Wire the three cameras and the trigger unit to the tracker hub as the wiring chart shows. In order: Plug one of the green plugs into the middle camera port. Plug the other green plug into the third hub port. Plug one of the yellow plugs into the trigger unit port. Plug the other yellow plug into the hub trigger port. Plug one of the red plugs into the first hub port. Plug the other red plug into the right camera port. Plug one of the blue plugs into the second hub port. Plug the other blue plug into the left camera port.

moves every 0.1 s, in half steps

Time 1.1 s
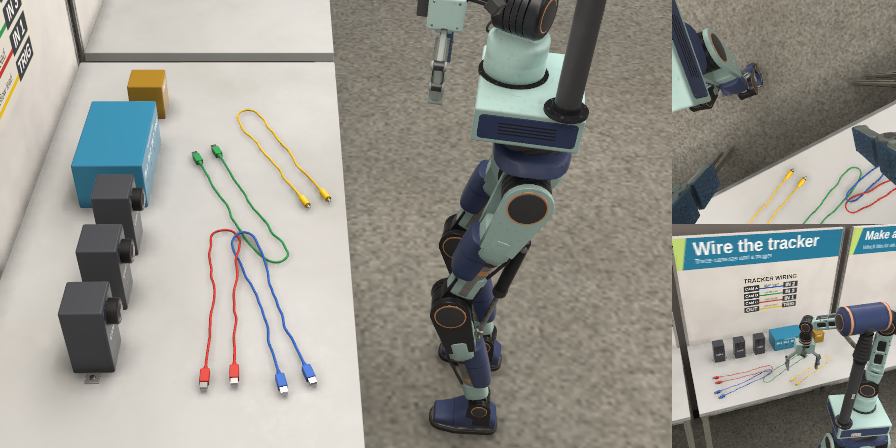C541 R553700583500600501481501402138e601607652

hold
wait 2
Re493500505
hold
hold
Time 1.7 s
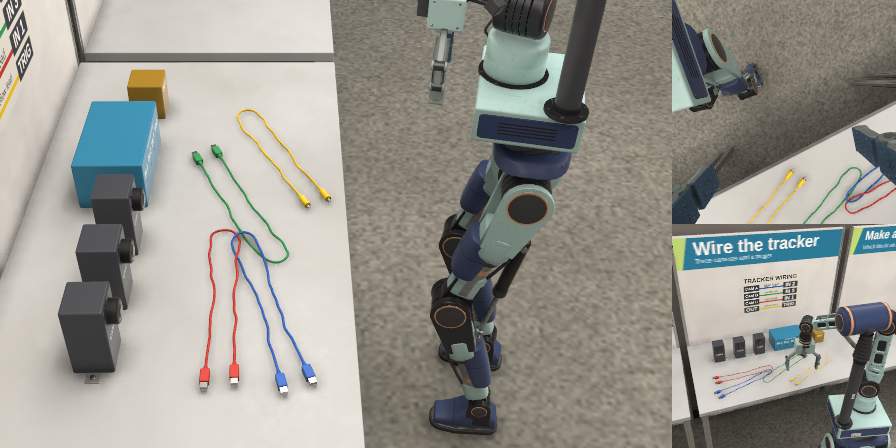C541 R553700583500600501482501402138e600607652

Re491500506
hold
hold
hold
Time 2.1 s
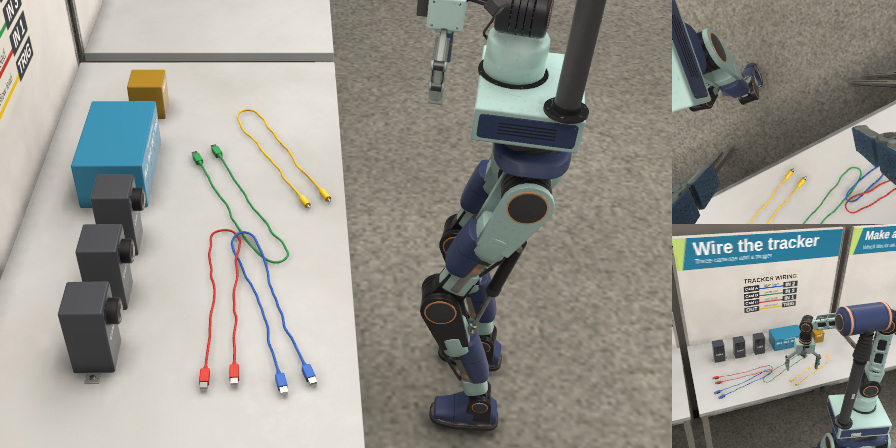C541 R553700583500600501482501402138e599607653

hold
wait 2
B501503502
B503508505
B506513507
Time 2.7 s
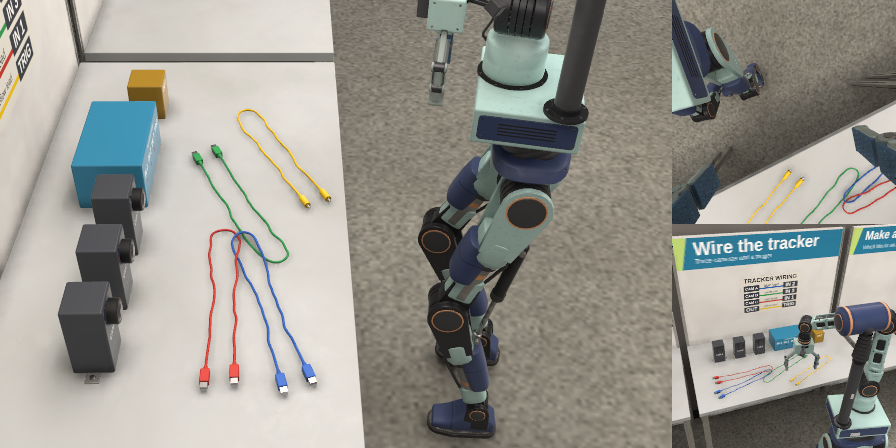C541 R552700580500600500482500402138e599607652

B508518510
B509522512
B510526515
B512529517
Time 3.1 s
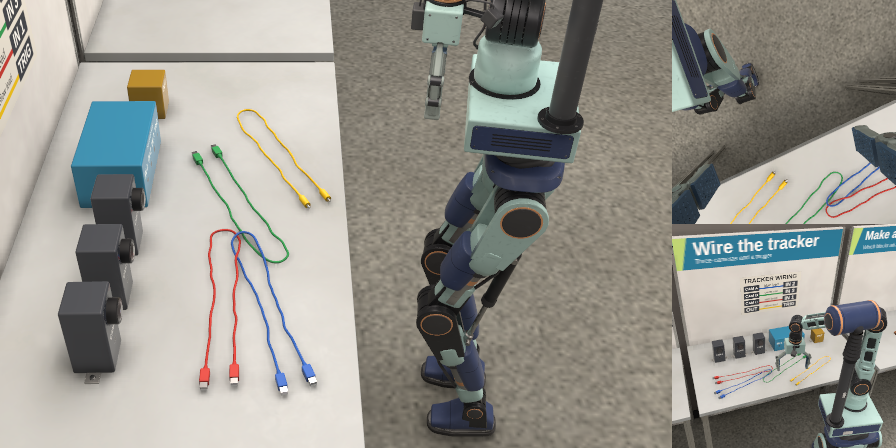C541 R549700569500600500486500401138e593607643

B513533518
B514535519
B514536521
B515537521
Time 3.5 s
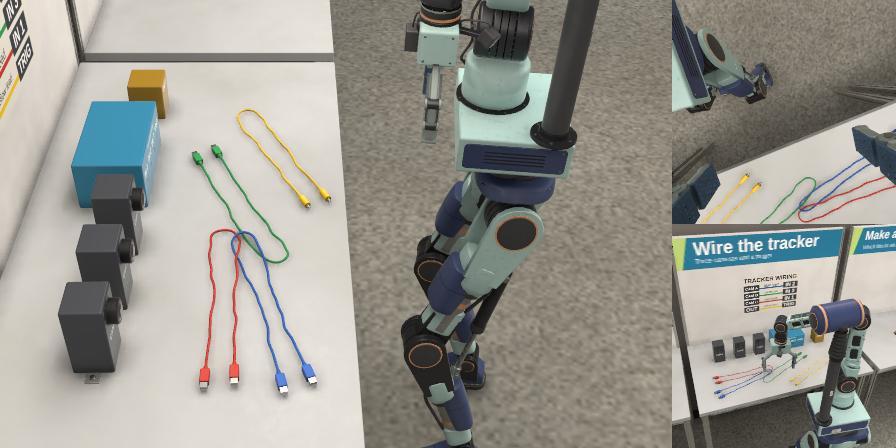C541 R545700551500600501492501400138e585607628

B515536520
B514536520
B514535521
B513533519
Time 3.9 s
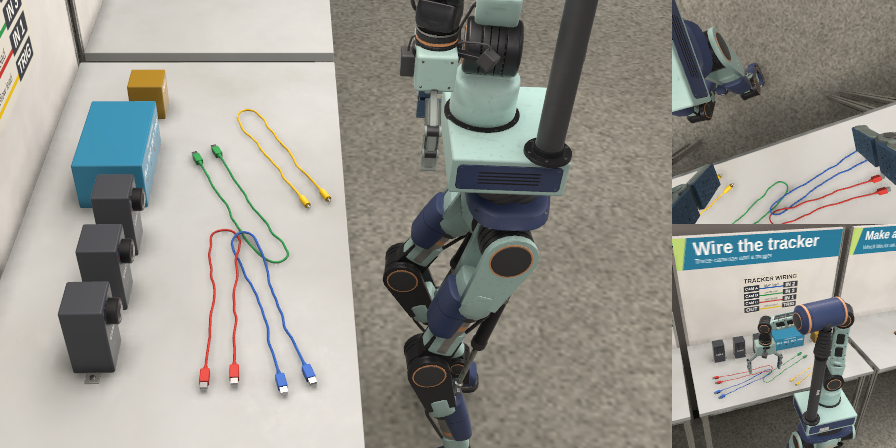C541 R543700533500600501499501400138e577607612

B512531517
B511528516
B510525514
B509520512
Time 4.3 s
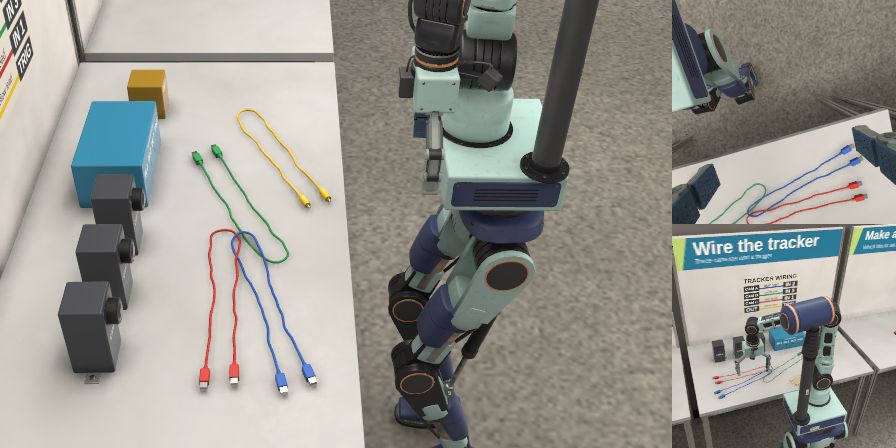C541 R541700519500600501503501400138e572607599

B507515509
B504511506
B502507504
hold
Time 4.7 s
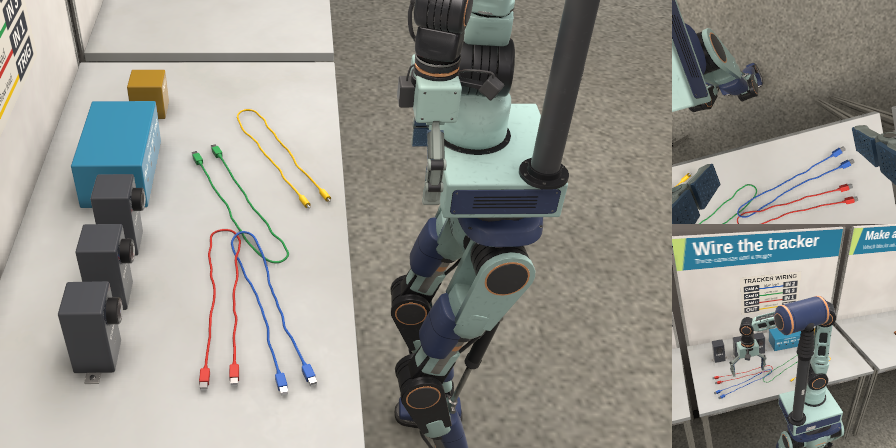C541 R541700514500600501505501400138e570607594

hold
hold
hold
hold
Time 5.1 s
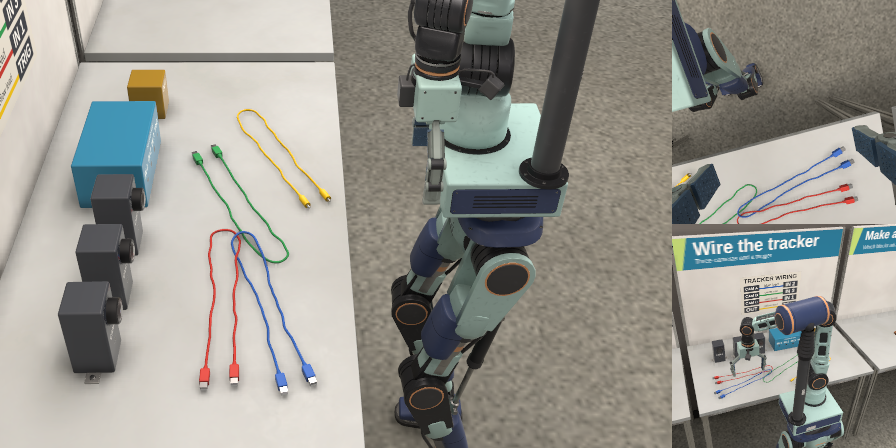C541 R541700514500600501505501400138e570607594

R500502500
R500508500e500508500
R500516500e500518500
R500526500e500528500
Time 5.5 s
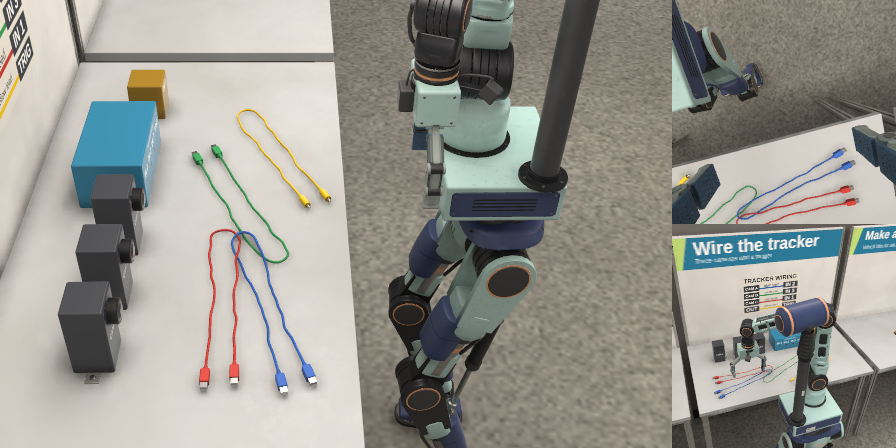C541 R541702514500600501505501400138e570609594

R500534500e500536500
R500544500e500542500
R500550500e500542498
R500550500e500540498
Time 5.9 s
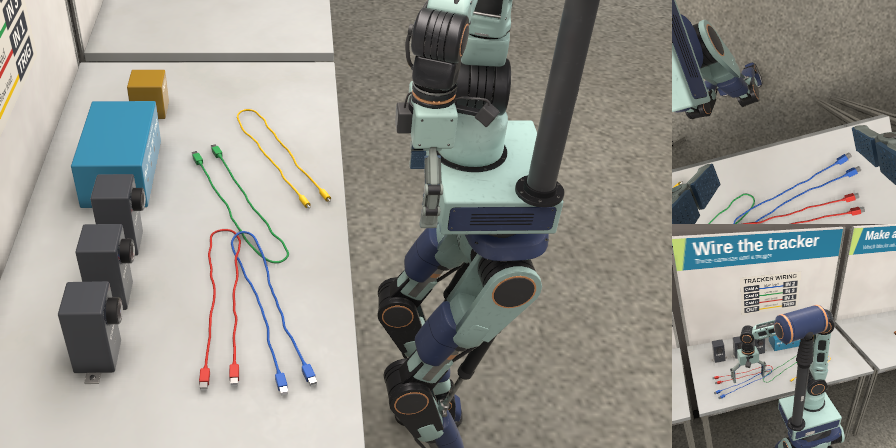C541 R541713514500600501505501400138e570618593

R500544500e500540498
R500540500e500540500
R500536500e500540502
R500540500e500542500
